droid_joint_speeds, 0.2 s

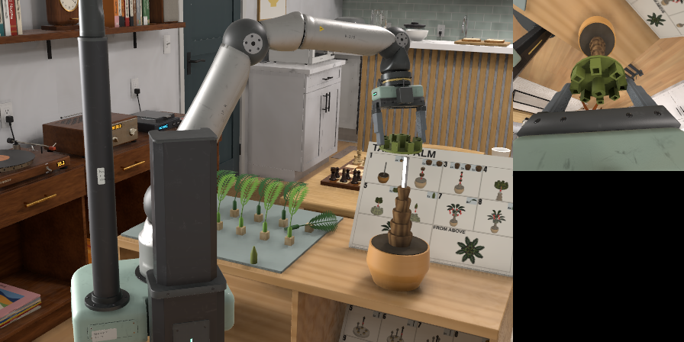R joints 81 22 -7 76 -17 85 -83, 9 -532 347, -34 1 -94, -3 -100 0, 94. Torso joints 515. Base. Camera -1272 202 686, 92 -28 -28, -28 -96 2

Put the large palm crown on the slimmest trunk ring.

[0.14, -0.03, -0.06, 0.09, 0.01, -0.13, -0.17, 0.24, 0.000, 0.000, 0.000, 0.00]
